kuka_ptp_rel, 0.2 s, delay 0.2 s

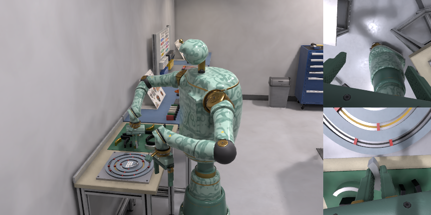R joints 78 56 -107 116 90 -80 13, 362 -258 927, 1 0 -100, 97 -26 1, 13. L joints 56 69 -65 129 108 -109 108, 337 297 1024, 0 0 -100, 27 -96 0, 110. Torso joints 435. Base. Camera 634 1437 1804, -24 -91 -35, -96 26 -3

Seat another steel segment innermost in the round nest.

R: PTP_REL {A1 0.32, A2 -7.33, A3 1.25, A4 -7.97, A5 3.22, A6 -0.21, A7 9.46}
R: GRIP(0.0)
L: PTP_REL {A1 0.02, A2 -0.01, A3 -0.01, A4 0.07, A5 0.01, A6 -0.04, A7 0.09}
